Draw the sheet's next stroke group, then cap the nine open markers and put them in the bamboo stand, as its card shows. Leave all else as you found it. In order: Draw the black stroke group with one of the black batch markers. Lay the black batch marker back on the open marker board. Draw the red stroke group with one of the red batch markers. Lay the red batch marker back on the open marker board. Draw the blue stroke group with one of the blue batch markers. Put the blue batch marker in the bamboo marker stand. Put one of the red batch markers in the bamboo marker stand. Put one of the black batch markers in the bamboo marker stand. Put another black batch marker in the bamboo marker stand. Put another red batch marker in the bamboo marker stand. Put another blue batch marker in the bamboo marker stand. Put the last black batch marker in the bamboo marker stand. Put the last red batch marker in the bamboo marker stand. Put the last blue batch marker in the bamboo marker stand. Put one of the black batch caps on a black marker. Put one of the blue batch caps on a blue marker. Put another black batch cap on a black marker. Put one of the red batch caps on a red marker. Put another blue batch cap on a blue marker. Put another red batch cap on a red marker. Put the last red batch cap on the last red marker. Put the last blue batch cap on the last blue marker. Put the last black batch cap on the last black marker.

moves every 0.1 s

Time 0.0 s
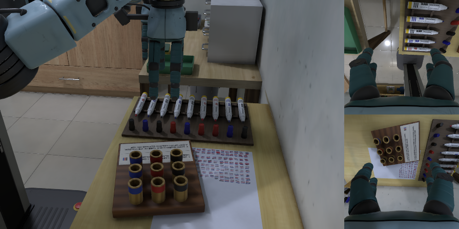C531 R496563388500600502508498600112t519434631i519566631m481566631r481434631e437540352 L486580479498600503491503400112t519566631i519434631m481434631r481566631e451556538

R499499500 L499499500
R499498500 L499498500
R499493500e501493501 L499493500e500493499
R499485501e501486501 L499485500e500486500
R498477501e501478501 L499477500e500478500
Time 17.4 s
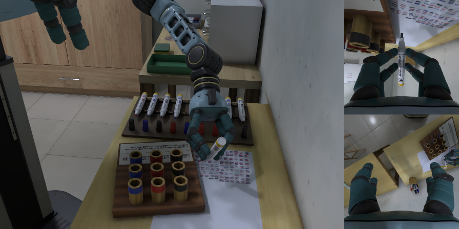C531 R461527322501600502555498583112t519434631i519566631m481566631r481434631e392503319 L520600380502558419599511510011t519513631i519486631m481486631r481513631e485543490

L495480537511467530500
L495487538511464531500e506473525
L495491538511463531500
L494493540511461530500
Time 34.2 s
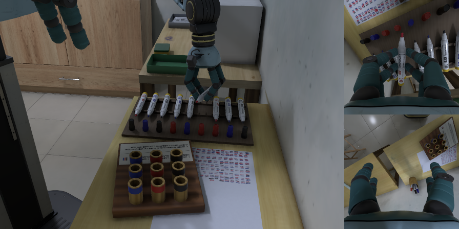C531 R461527322501600502555498583112t519434631i519566631m481566631r481434631e392503319 L523600442509599491409512540011t518514631i519486630m481486630r481513631e484527513

L502532529511464509500
L500534520508475506500
L499529512504486503500
L498519505
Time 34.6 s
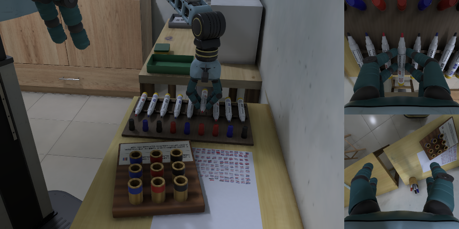C531 R461527322501600502555498583112t519434631i519566631m481566631r481434631e392503319 L523611449503600502401503514011t518514631i519486630m481486630r481513631e484531510

hold
L499502501
hold
hold
L499501500
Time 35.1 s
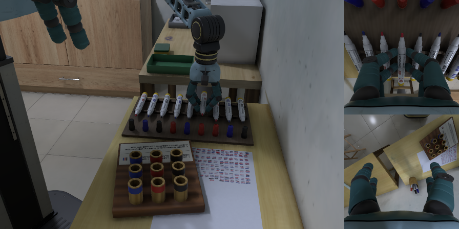C531 R461527322501600502555498583112t519434631i519566631m481566631r481434631e392503319 L523613450503600502401503513011t518514631i519486630m481486630r481513631e483532510

L499503500501499500500
L499505500
L499506500
L498506500
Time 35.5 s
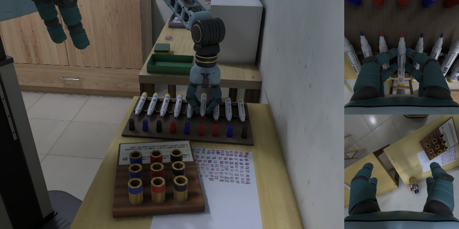C531 R461527322501600502555498583112t519434631i519566631m481566631r481434631e392503319 L523614450503600503401502512011t518514631i519486630m481486630r481513631e484533509

L498505500
L498504500
L499504500t500491496r500486494
L500503500
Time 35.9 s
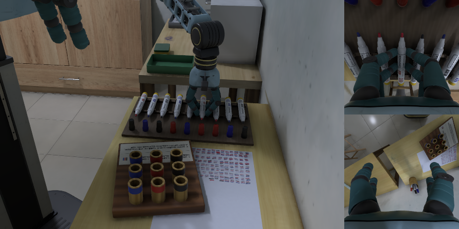C531 R461527322501600502555498583112t519434631i519566631m481566631r481434631e392503319 L523616450503600503401502512011t518514631i519486630m481486630r481513631e483533509

L500502500
L499501500
hold
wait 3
L499499500t500493498i500511496m500512495r500489496
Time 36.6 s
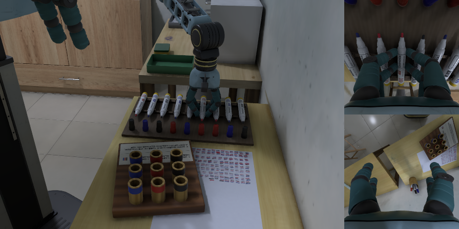C531 R461527322501600502555498583112t519434631i519566631m481566631r481434631e392503319 L523617449503600503401503512011t518514631i519486630m481486630r481513631e483534509

L499498500t500498500i500504499m500504499r500496499
Lt500501500i500499500m500499500r500501500
L499497501t500503500i500497500m500497500r500503500
L499490502t500503500i500496500m500497500r500503500
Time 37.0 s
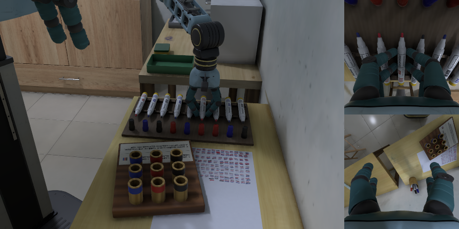C531 R461527322501600502555498583112t519434631i519566631m481566631r481434631e392503319 L523616450503600503401503512016t518516631i519484630m481484631r481516631e483534509

L497481503t500502500
L487474504t500502500i500499500r500503500
L474472505499501500500t500502500i500499500m500499500
L460481506i500499500m500498500
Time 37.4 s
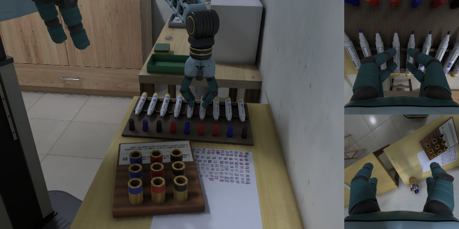C531 R461527322501600502555498583112t519434631i519566631m481566631r481434631e392503319 L518608451504600502401503513021t518519631i519482631m481482631r481519631e482530513

L453491506
L458502505r500501500
L469507504
L483507503
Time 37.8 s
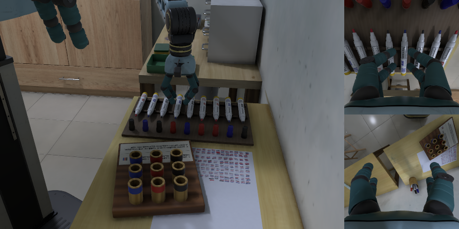C531 R461527322501600502555498583112t519434631i519566631m481566631r481434631e392503319 L506608452504600502401503513022t518519631i519481631m481481631r481520631e479527519

Li500499501
hold
L498500500500501500500
hold
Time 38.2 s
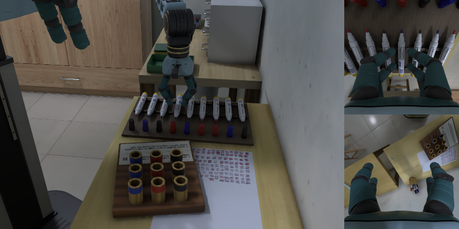C531 R461527322501600502555498583112t519434631i519566631m481566631r481434631e393503319 L505609453503600502401503514023t518519631i519480631m481480631r481520631e479527520

hold
L499507500
L500514500e503504494
L500519500
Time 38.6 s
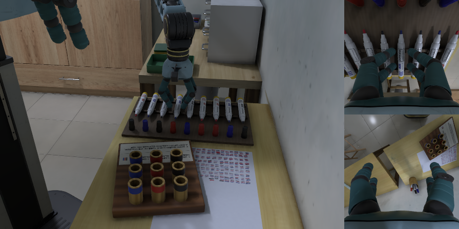C531 R461527322501600502555498583112t519434631i519566631m481566631r481434631e393503319 L505612452503600502401503514023t518519631i519480632m481480631r481520631e479528519

L500518500
L500512500
hold
hold
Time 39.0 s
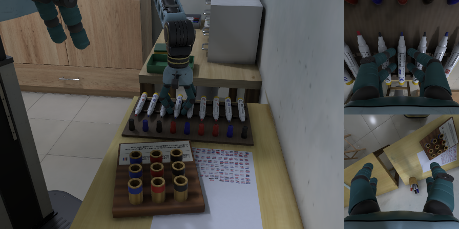C531 R461527322501600502555498583112t519434631i519566631m481566631r481434631e393503319 L505616452503600502401503514023t518519631i519480631m481481631r481520631e480530518

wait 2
L499500500t500495500i500506500m500504501r500495500
hold
Lt500495500i500506500m500504501r500495500
Lt500495500i500506500m500506500r500495500
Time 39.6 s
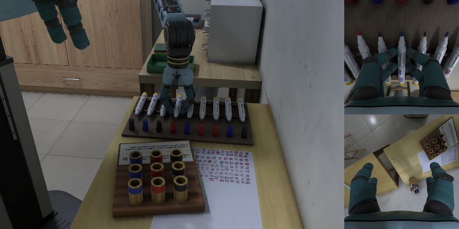C531 R461527322501600502555498583112t519434631i519566631m481566631r481434631e393503319 L505616452503600502401503514014t518515631i519485632m481484632r481516631e480530518

Lt500499500i500501500m500506500r500499500
L499498500t500498499i500504498m500503499r500498499
L499490501t500494497i500510495m500508496r500492496
L499479501499501500500t500490496i500516493m500513494r500485494
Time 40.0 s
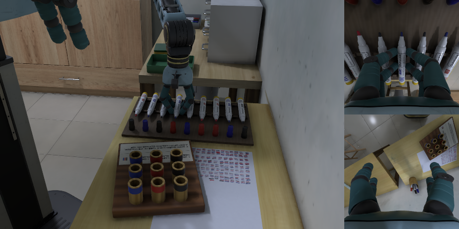C531 R461527322501600502555498583112t519434631i519566631m481566631r481434631e393503319 L505616452503600502401503514012t518514631i519486631m481486632r481515631e480530518

L500465496498506498500t500488495i500518492m500517492r500482492
L501457488496513497500m500516493r500483493
L504459477493525494500
L507468468491535492500
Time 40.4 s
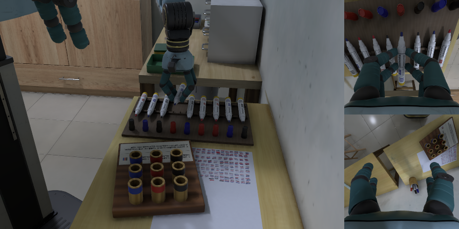C531 R461527322501600502555498583112t519434631i519566631m481566631r481434631e393503319 L506603449507600497404507527011t518513631i519486631m481486631r481514631e479525520

L508478462489542490500
L509485459489544489500
L509490460489545487500
L510492461489544486500
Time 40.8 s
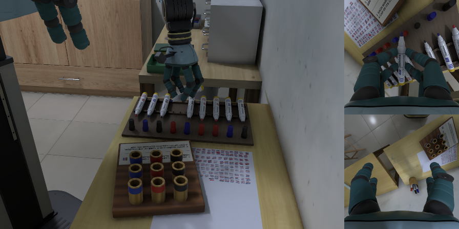C531 R461527322501600502555498583112t519434631i519566631m481566631r481434631e393503319 L509597435513597480430523567011t518513631i519486631m481486631r481514631e481526517

L510493462489544484500e507503488
L509493461489544483500
L508494459490543482500
L507494458490542481500
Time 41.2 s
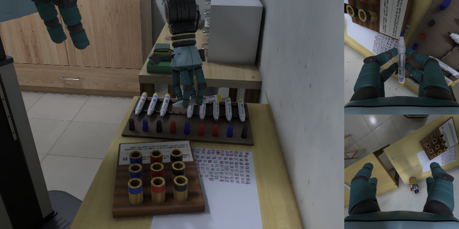C531 R461527322501600502555498583112t519434631i519566631m481566631r481434631e393504319 L512595421515591461478542588011t518513631i519486631m481486631r481514631e483527513

L508496458490542479500
L508498459490541478500
L509501460489541477500
L509502461489540475500
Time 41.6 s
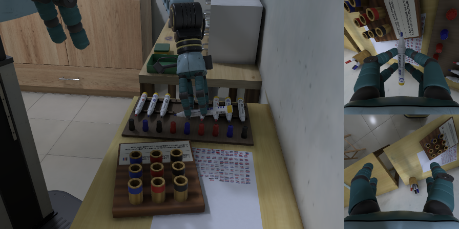C531 R461527322501600502555498583112t519434631i519566631m481566631r481434631e393504319 L515594406512582444531550581011t518513631i519486631m481486631r481514631e486531507

L509503461489539474500
L509504460489538473500
L508505459489537472500
L508507459488536471500
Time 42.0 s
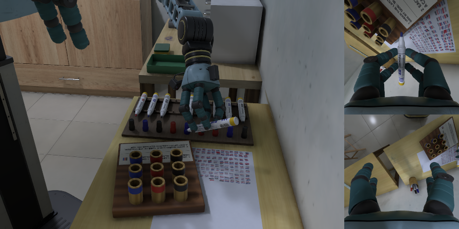C531 R461527322501600502555498583112t519434631i519566631m481566631r481434631e393504319 L518595392507571430576541549011t518513631i519486631m481486631r481514631e487535499

L507508460487535470500
L507511461487534470500
L508518464488531472500
L508527469489526476500
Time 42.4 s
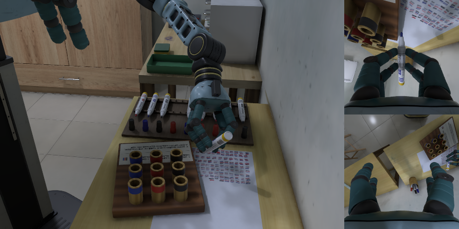C531 R461527322501600502555498583112t519434631i519566631m481566631r481434631e392504319 L520598378498560420598515508011t518513631i519486631m481486631r481514631e486543487

L506531480492517484500
L503529489495509491500
L501519497498503496500
L500510500
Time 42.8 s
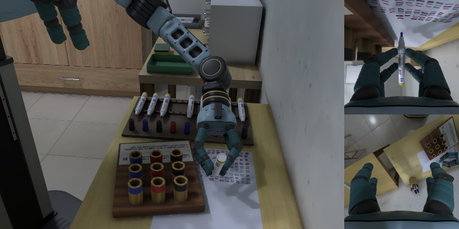C531 R461527322501600502555498583112t519434631i519566631m481566631r481434631e392504319 L522607373492554416600501491011t518513631i519486631m481486631r481514631e481550476

hold
hold
hold
hold
L499501501
